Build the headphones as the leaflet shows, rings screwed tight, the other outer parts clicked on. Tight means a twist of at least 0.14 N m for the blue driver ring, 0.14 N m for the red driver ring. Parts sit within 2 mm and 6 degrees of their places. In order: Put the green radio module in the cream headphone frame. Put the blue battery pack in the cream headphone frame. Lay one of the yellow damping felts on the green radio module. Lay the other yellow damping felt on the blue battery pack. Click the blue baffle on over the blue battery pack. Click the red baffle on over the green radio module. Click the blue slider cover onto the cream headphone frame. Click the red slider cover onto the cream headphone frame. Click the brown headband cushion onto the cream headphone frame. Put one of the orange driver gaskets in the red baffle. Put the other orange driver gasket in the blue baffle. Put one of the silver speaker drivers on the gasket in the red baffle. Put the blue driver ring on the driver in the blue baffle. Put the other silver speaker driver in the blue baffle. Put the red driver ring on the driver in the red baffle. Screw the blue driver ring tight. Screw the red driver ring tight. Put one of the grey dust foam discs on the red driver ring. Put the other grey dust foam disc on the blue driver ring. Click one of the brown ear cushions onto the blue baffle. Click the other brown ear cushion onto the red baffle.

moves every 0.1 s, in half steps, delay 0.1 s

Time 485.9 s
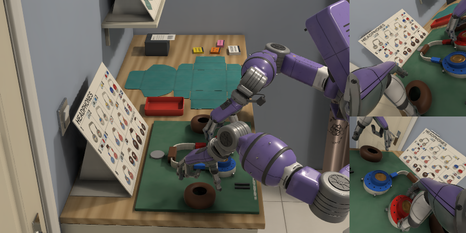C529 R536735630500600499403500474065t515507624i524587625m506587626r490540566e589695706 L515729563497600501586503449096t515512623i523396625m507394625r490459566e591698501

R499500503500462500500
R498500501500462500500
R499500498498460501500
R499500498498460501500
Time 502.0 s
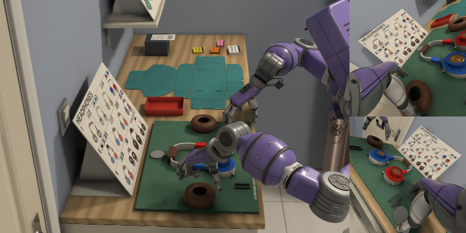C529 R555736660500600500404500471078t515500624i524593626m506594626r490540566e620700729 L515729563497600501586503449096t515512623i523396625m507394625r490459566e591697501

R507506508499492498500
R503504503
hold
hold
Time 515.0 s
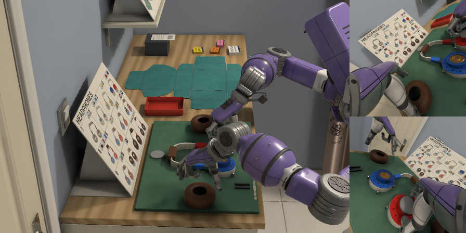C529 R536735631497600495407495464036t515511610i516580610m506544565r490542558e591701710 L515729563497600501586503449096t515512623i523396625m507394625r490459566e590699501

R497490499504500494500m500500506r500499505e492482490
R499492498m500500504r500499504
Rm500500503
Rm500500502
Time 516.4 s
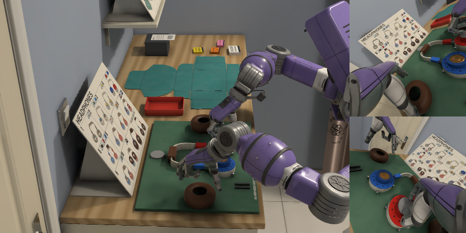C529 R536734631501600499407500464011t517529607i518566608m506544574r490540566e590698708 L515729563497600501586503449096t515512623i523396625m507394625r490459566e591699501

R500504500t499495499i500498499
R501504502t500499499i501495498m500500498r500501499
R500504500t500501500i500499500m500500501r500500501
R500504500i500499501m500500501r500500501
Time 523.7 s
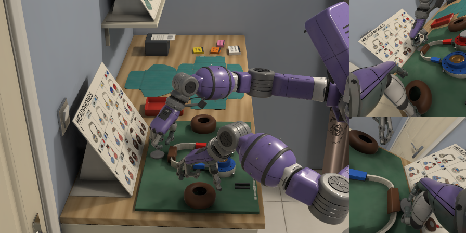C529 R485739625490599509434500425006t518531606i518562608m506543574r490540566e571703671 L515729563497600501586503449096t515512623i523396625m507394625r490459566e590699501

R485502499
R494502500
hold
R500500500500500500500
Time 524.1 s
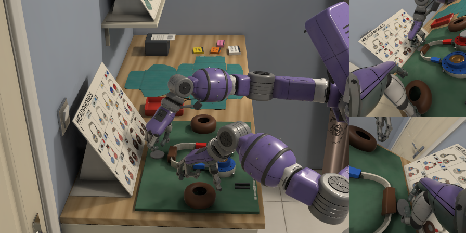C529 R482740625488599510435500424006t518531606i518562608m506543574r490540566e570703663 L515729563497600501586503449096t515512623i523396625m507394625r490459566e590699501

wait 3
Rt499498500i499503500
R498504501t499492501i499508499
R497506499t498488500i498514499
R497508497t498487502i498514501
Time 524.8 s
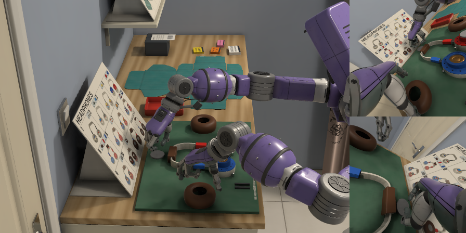C529 R482740625488599510435500424013t517527607i517567608m506543574r490540566e570703663 L515729563497600501586503449096t515512623i523396625m507394625r490459566e590699501

R496510495t499490501
R497512497
R497512497
R497512499i500501500
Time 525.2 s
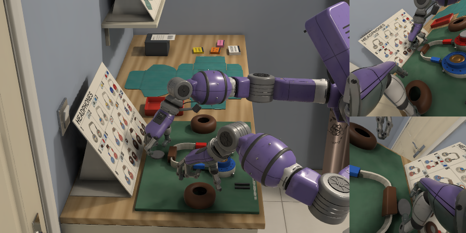C529 R481742624489599510436500424030t516515608i516579609m506543574r490540566e570704661 L515729563497600501586503449096t515512623i523396625m507394625r490459566e590699501

R497510499
R498510501
R500510500
hold
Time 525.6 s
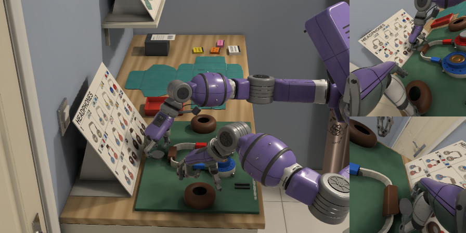C529 R481744624488599510436500424031t516515608i516579609m506543574r490540566e570705660 L515729563497600501586503449096t515512623i523396625m507394625r490459566e590699501

R501504502
hold
hold
hold
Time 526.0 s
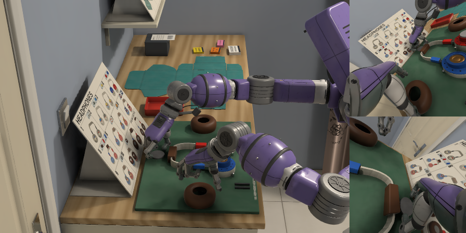C529 R481745624488599510436500424031t516515608i516579609m506543574r490540566e570705661 L515729563497600501586503449096t515512623i523396625m507394625r490459566e590699501

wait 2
R500504500
R501508502
R501510502
R501506502
hold
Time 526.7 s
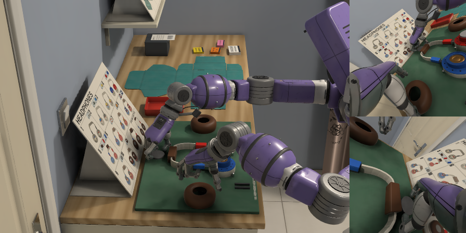C529 R481747624488599510436500424031t516515608i516579609m506543574r490540566e570706662 L515729563497600501586503449096t515512623i523396625m507394625r490459566e590699501

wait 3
R500502500
hold
R500504500
R500504500
R500504500
hold
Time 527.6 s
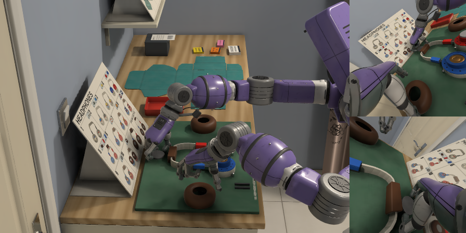C529 R481747624488599510435500424031t516515608i516579608m506543574r490540566e570707662 L515729563497600501586503449096t515512623i523396625m507394625r490459566e590699501

R500504500
hold
Ri500500501
hold
hold
Rt500504498i501495499
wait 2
Rt500501500i500499500
Rt500502500i500497499m500500499r500500499
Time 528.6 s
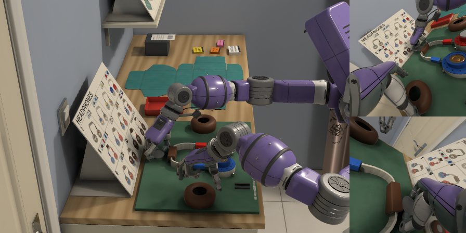C529 R481747624488599510435500424026t516518607i516576608m506543574r490540566e570707662 L515729563497600501586503449096t515512623i523396625m507394625r490459566e590699501

Rt500504500i500496499m500500497r500500497
hold
Rm500500497r500500497
Rt501504499i501496499m500500497r500500497
Rm500500497
R500504500m500500497r500500497
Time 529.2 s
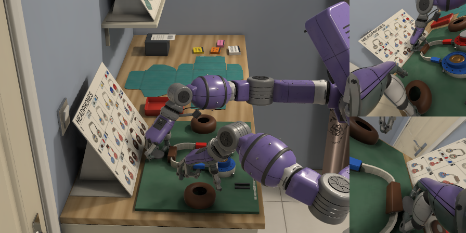C529 R481747624488599510435500424026t516519607i516576607m506543570r490540562e570707662 L515729563497600501586503449096t515512623i523396625m507394625r490459566e590699501

hold
Rm500500497r500501498
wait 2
R500496500m500501499r500501499
R500490500
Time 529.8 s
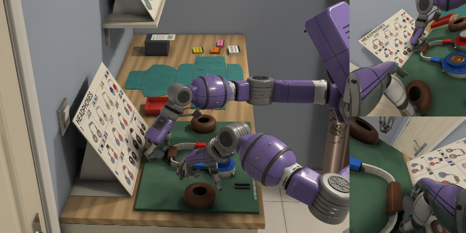C529 R481747624488599510435500424026t516519606i516576607m506543565r490541559e570707662 L515729563497600501586503449096t515512623i523396625m507394625r490459566e590699501

R500484500
R500482500
hold
R500496500
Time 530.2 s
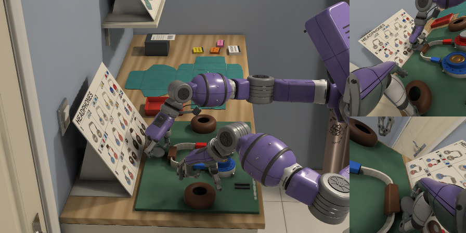C529 R481744624488599510436500424026t517519606i517576607m506544565r490542558e570705662 L515729563497600501586503449096t515512623i523396625m507394625r490459566e590699501

hold
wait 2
R500488500
R501476502497500499500
R502466499
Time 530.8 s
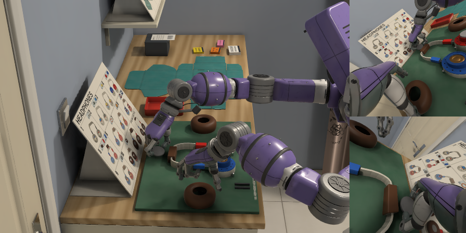C529 R481743624488599510436500424026t517519606i517576607m506544565r490542558e570705661 L515729563497600501586503449096t515512623i523396625m507394625r490459566e590699501

R504460501499500496500
R511460496499502496500
R520462491497506497500
R532474487497508497500
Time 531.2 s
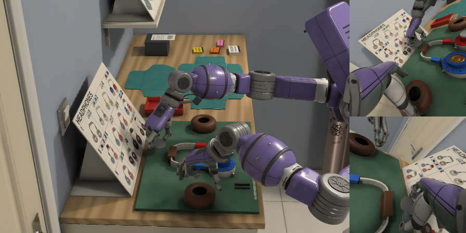C529 R483735624491599508435500424026t517519606i517576607m506544565r490542558e570700660 L515729563497600501586503449096t515512623i523396625m507394625r490459566e590699501

R543486484495510497500
R551494477495512497500
R553496476495512497500e513498557
R557494475495514497500
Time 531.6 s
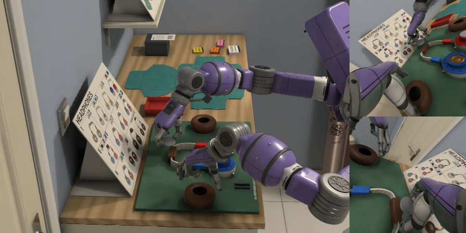C529 R492732620492600506429499430026t517519606i517576607m506544565r490542558e571701672 L515729563497600501586503449096t515512623i523396625m507394625r490459566e590699501

R559494474494514496500
R561496473496514495500
R559496474497514497500
R557498475495514497500
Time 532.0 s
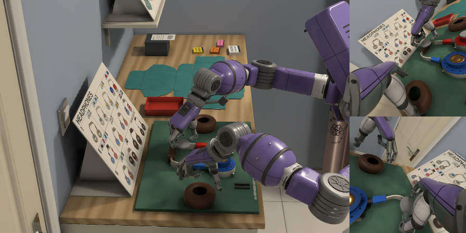C529 R504731614495600504422498437026t517519606i517576607m506544565r490542558e574700681 L515730563497600501586503449096t515512623i523396625m507394625r490459566e591699501

R556500473495514497500
R556502473497514497500
R554502473497514497500e505488509
R552502474497514497500
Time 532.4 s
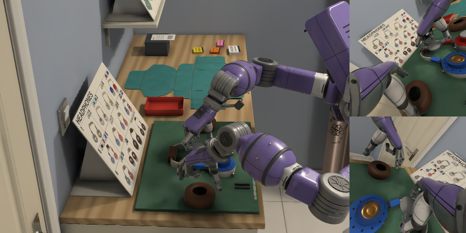C529 R516731609496600501416497446026t517519606i517576607m506544565r490542558e575700685 L515729563497600501586503449096t515512623i523396625m507394625r490459566e591699501

R549504475497512499500
R545506477497510499500
R542506480497510499500
R538506481499510498500
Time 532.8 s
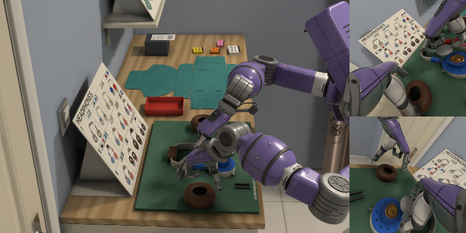C529 R526732604497600499412497453026t517519606i517576607m506544565r490542558e576698685 L515729563497600501586503449096t515512623i523396625m507394625r490459566e591699501

R532510483499508498500
R525514487499506498500
R520514491499504498500
R513510496
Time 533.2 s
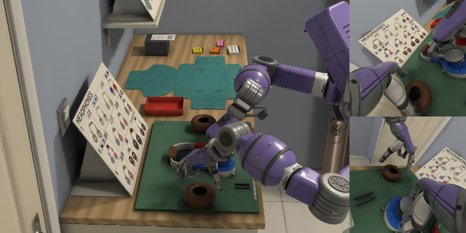C529 R532734600497600499409497459026t517519606i517576607m506544565r490542558e575698684 L515729563497600501586503449096t515512623i523396625m507394625r490459566e591699501

R506504498500502500500
hold
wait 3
R501500502
R501502502498500501500
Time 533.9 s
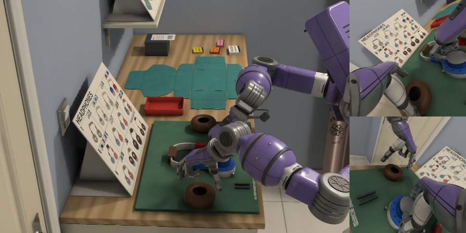C529 R533735600497600499409497460026t517519606i517576607m506544565r490542558e575699684 L515729563497600501586503449096t515512623i523396625m507394625r490459566e591699501

R501502504
R501504504497500499500
hold
R501504502
